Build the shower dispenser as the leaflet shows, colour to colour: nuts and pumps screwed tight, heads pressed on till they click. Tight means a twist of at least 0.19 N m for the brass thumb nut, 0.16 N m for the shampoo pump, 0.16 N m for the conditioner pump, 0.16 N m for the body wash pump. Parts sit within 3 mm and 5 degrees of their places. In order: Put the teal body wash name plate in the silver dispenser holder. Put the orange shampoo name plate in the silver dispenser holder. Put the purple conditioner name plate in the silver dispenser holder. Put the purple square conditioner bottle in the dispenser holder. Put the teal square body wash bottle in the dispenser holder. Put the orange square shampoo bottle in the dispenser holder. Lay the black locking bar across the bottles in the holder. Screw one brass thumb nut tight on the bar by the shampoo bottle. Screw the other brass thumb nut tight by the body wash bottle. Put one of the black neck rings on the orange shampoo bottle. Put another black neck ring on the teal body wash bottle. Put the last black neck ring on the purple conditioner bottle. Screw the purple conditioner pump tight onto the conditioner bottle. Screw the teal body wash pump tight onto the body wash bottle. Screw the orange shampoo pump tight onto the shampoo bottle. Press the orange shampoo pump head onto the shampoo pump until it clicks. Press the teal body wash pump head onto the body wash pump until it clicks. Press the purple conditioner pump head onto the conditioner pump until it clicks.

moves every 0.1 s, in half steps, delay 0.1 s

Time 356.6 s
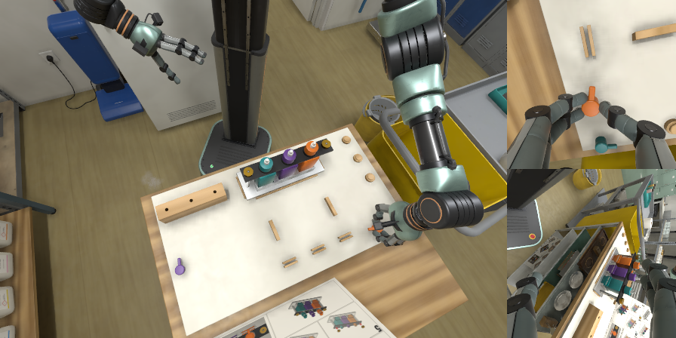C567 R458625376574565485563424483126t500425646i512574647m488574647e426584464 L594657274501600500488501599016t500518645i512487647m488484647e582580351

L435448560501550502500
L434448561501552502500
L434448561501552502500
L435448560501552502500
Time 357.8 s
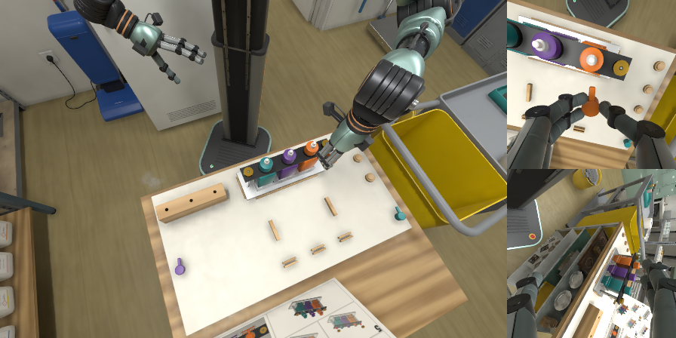C567 R458625376574565485563424483126t500425646i512574647m488574647e426584463 L552624314501600499586500550015t500518645i512487646m488484647e596579379

L474486522501520502500
L488494511
L497498503
L500500500500500500500
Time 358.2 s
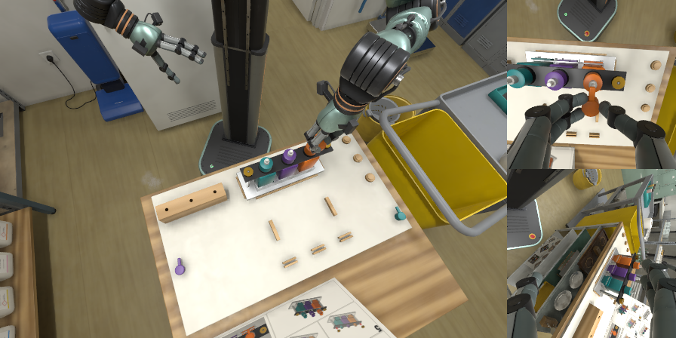C567 R458625376574565485563424483126t500425646i512574647m488574647e426584463 L547621318500600499592500539015t500518645i512487646m488484647e593582381

hold
hold
L496502511501500502500
L492504521503500503500
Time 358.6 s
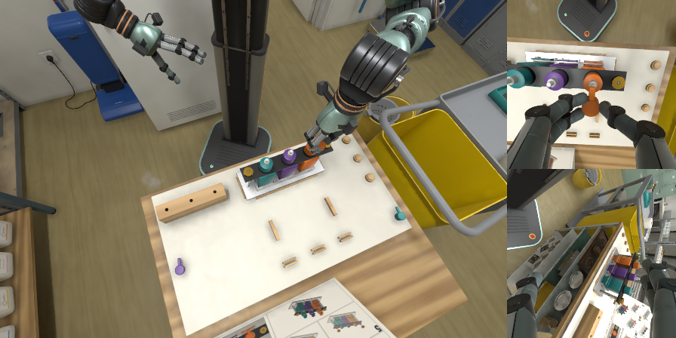C567 R458625376574565485563424483126t500425646i512574647m488574647e426584463 L547622318500600499592500539015t500518645i512487646m488484647e593582381

L493504525503498503500i500507497
L493504522503498503500
L495504512
L498504504
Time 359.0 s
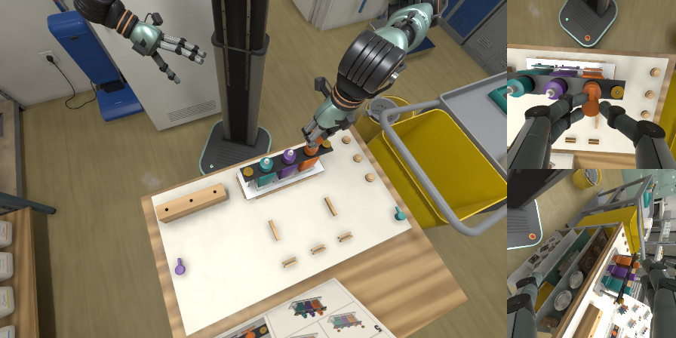C567 R458625376574565485563424483126t500425646i512574647m488574647e426584463 L546623322498600501592501539015t500518645i512487646m488484647e594580383

L500506500
L498508501
L498508501
L498508501
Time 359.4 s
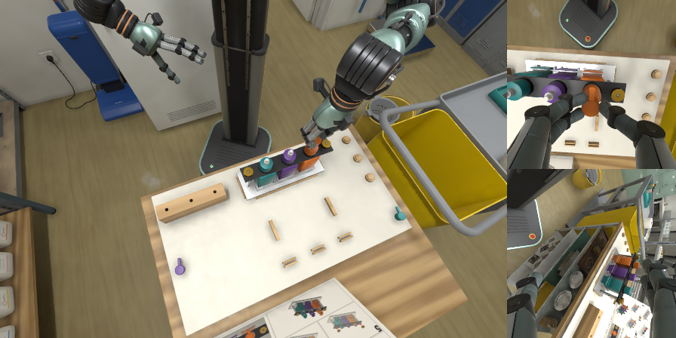C567 R458625376574565485563424483126t500425646i512574647m488574647e426584463 L546624323498600502592502539015t500518645i512487646m488484647e593581384

hold
hold
hold
Lt500481492i500513496m500517493
Lt500475488i500517493m500521490
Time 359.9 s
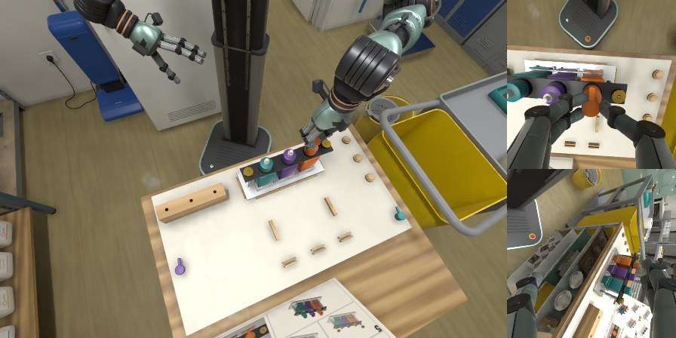C567 R458625376574565485563424483126t500425646i512574647m488574647e426584463 L546625323498600502592502539015t500517645i512487646m488484647e593582385

L498506501m500522490
L498512501
L501514502i500517493
L500516500
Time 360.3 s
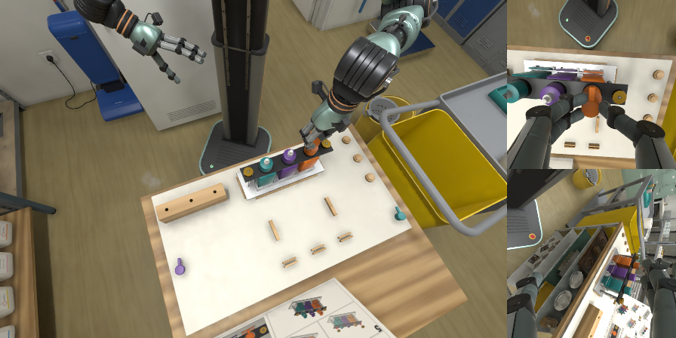C567 R458625377574565485563424484126t500425646i512574647m488574647e426584463 L546626323498600501592502539014t500517645i512488646m488484646e592583386

L500520500
L500518500
L500516500t500475488i500518492m500520492
L500516500
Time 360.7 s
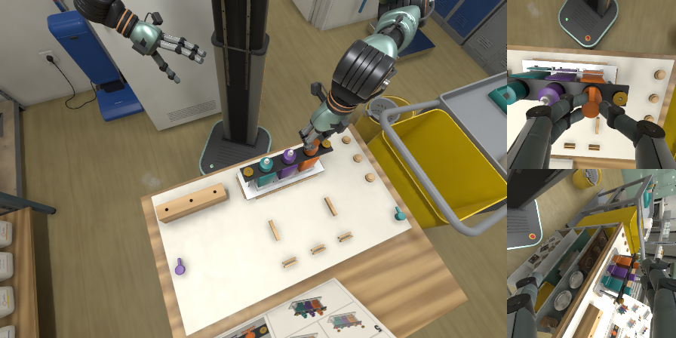C567 R458625377574565485563424484126t500425646i512574647m488574647e426584463 L546628323498600501592502539013t500517645i512488646m488485646e591584387

hold
hold
L500510500
L500504500
L500500500
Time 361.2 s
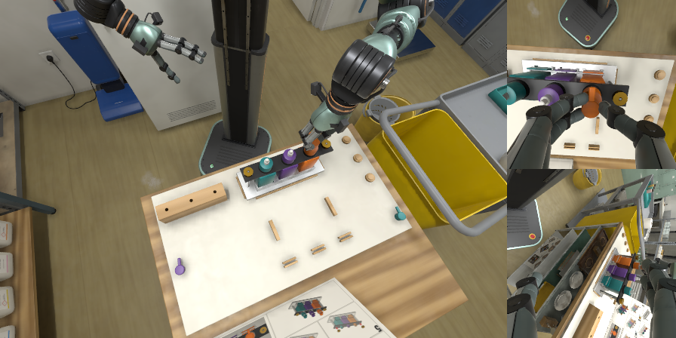C567 R458625377574565485563424484126t500425646i512574647m488574647e426584463 L546627323498600501592502539013t500517645i512488646m488484646e591584387

L500496500
L500496500
Lt500478489i500517492m500519492
Lt500483492i500513494m500515494
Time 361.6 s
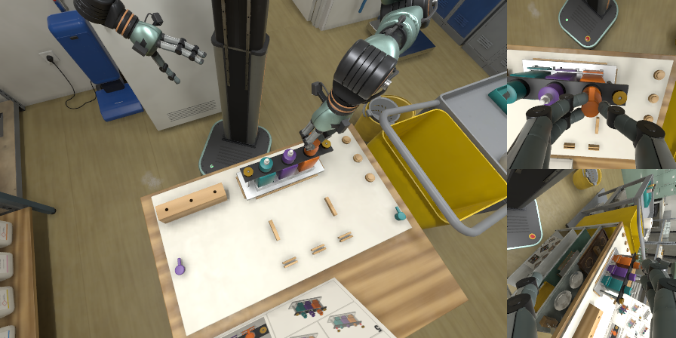C567 R458625376574565485563424483126t500425646i512574647m488574647e426584464 L546627323498600502592502539014t500517645i512488646m488484646e592583386

hold
hold
L498496501
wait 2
L498498501t500485495i500510496m500512496
Lt500495499i500504499m500504499
Lt500501500i500499500m500499500
L500494500t500502500i500498500m500498500
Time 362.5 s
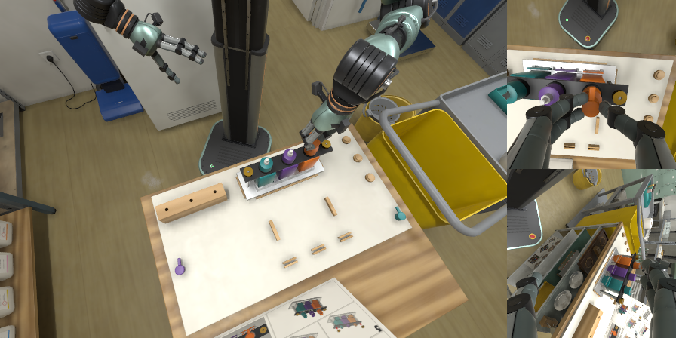C567 R458625376574565485563424483126t500425646i512574647m488574647e426584463 L546627323498600502592502539016t500518645i512487646m488484647e592583386

L506482489t500503499i500497499m500497499
L516474475500502500500t500504499i500496499m500496499
L531490451499504498500t500508500i500487500m500492500
L547512432499506498500t500506501i500489501
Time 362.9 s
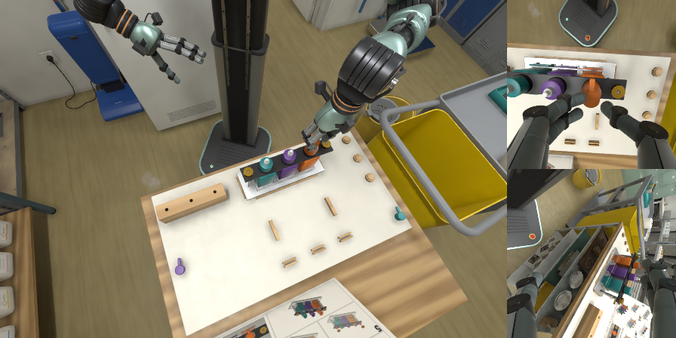C567 R458625376574565485563424484126t500425646i512574647m488574647e426584464 L547624320498600502592502539021t500521645i512485646m488481646e595580382

L562528432500506500500
L570536444500504500500
L578540453499504498500i500499500
L578540461499504498500
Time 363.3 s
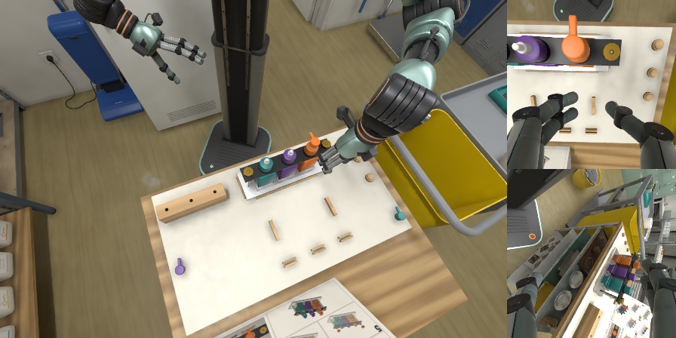C567 R458625376574565485563424483126t500425646i512574647m488574647e426584464 L562630305498600502594501535036t500527646i512474647m488475647e600574374

L580540467497504500500
L584540468496504498500
L586542470497504497500
L584542471499504498500
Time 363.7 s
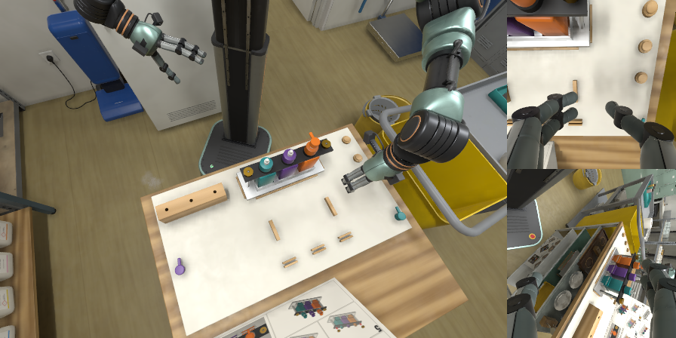C567 R458625376574565485563424483126t500425646i512574647m488574647e426584464 L580639297499600501595501532036t500527646i512474647m488474647e602570371

L583542473499504498500
L584542471499504498500
L584542471499504498500
L581540471497504497500
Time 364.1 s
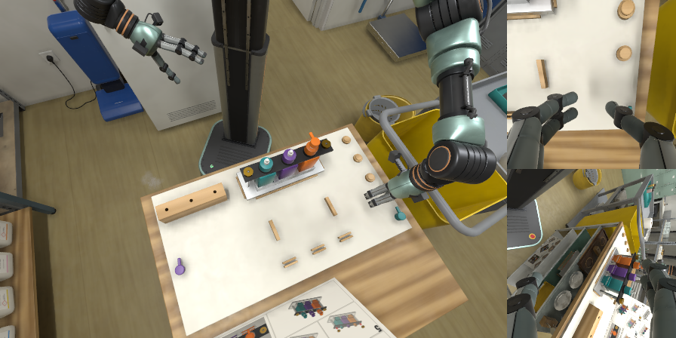C567 R458625376574565485563424483126t500425646i512574647m488574647e426584464 L599649290499600501596501529036t500527646i512474647m488474647e599572366

L581540471
L575538474497504497500
L557528479
L535518488500502497500
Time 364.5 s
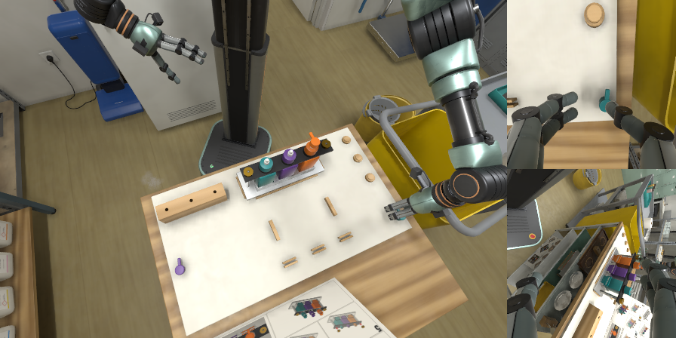C567 R458625376574565485563424483126t500425646i512574647m488574647e426584464 L616658284499600500596501527036t500527646i512474647m488474647e592573354

L517506495
hold
hold
hold
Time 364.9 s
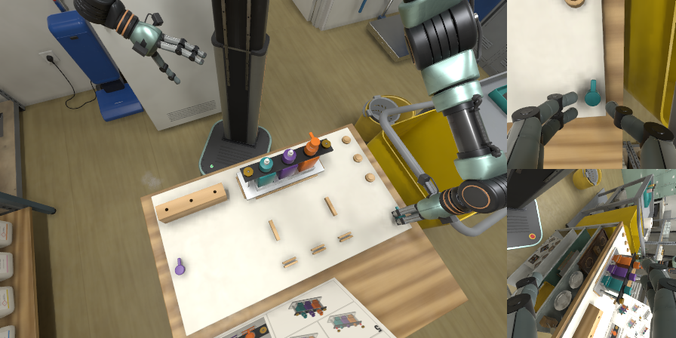C567 R458625376574565485563424483126t500425646i512574647m488574647e426584463 L619660282500600500597500526036t500527646i512474647m488474647e591573351

L498498501
hold
L497504503
L498516504498498501500
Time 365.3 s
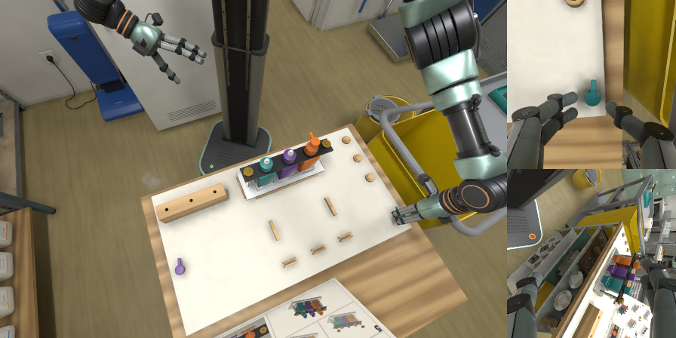C567 R458625376574565485563424483126t500425646i512574647m488574647e426584463 L619660282500600500597500526036t500527646i512474647m488474647e591573351

L498524504
L498522501
L498516501
hold
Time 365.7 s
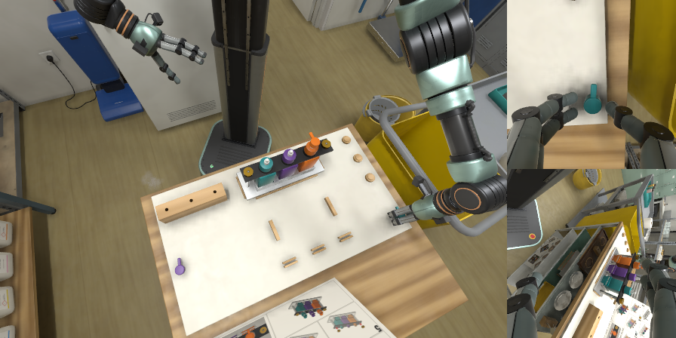C567 R458625376574565485563424483126t500425646i512574647m488574647e426584463 L619665282500600500596501527036t500527646i512474647m488474647e588573348

hold
hold
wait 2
Lt500495500i500504500m500504500
Lt500494500i500505500m500505500
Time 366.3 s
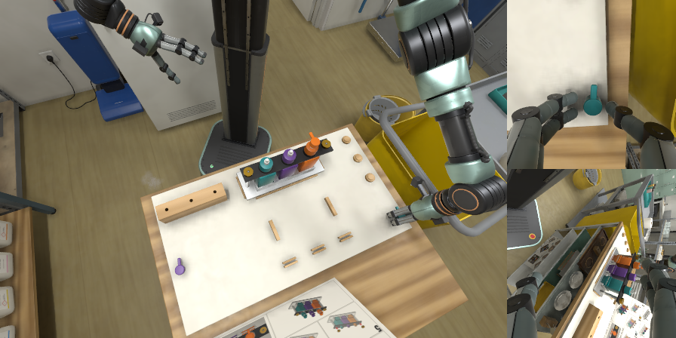C567 R458625376574565485563424483126t500425646i512574647m488574647e426584463 L619665282500600500596500527036t500527646i512474647m488474647e587573347

Li500505500
Lt500494500i500505500m500505500
Lt500494500i500505500m500505500
Lt500494500i500505500m500505500
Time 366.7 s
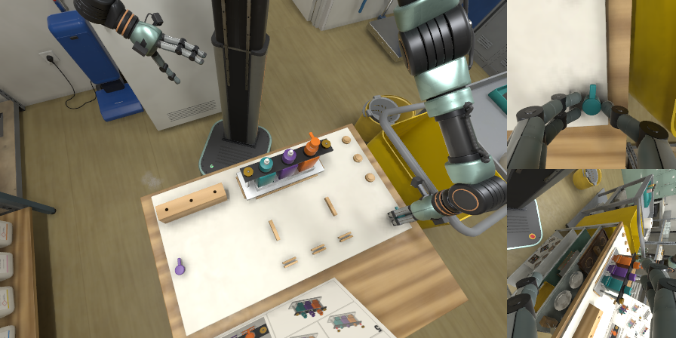C567 R458625376574565485563424483126t500425646i512574647m488574647e426584463 L619665282500600500596500527023t500520646i512480647m488480647e587573347

Lt500494500i500505500m500505500
Lt500499500i500501500m500505500
Lt500495498i500504499m500503499
Lt500490495i500508497m500506497
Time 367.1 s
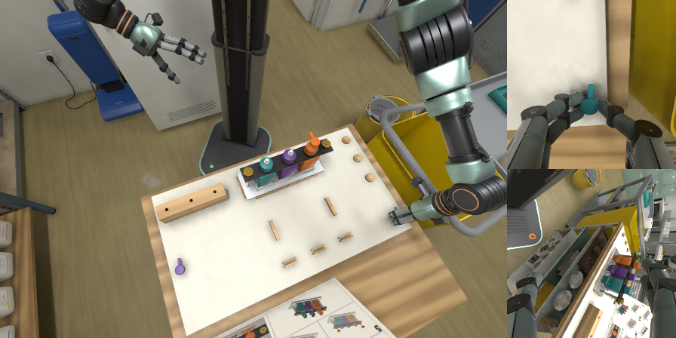C567 R458625376574565485563424483126t500425646i512574647m488574647e426584463 L619665282500600500596500527018t500518647i512482647m488483647e587573348

Lt500487494i500510496m500507496
Lt500490496i500508497m500506497
L495494504i500509497m500507498
L487478509
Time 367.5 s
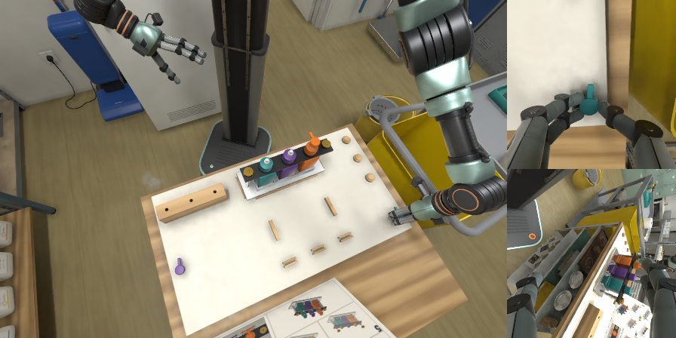C567 R458625376574565485563424483126t500425646i512574647m488574647e426584463 L619665282500600500596500527016t500516645i512482647m488483646e588574348

L472462517t500490497
L452456527i500510497m500508498
L435454536t500488495i500511496m500509497
L424454541t500487495i500512496m500510497
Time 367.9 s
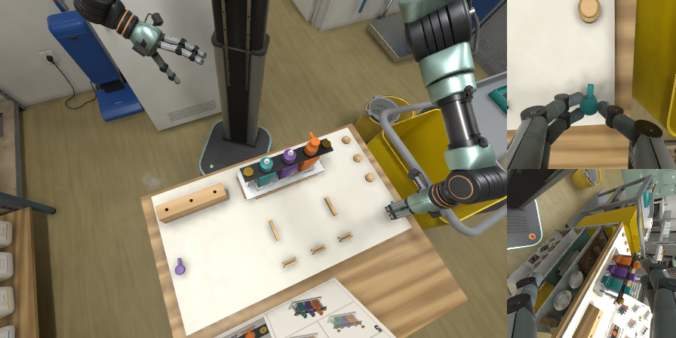C567 R458625376574565485563424483126t500425646i512574647m488574647e426584463 L612658286500600500596500527016t500516646i512482647m488484646e594574358

L416452544
L414452544
L412450545501502502500
L411450544
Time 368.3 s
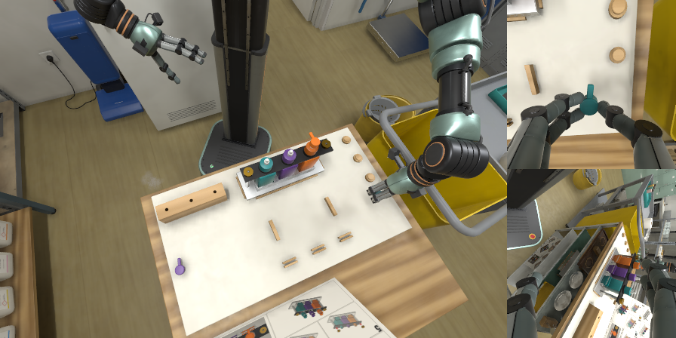C567 R458625376574565485563424483126t500425646i512574647m488574647e426584463 L592647297500600499597500526015t500516645i512482647m488484647e604568373

L411450544
L415450543
L417450541
L430460535
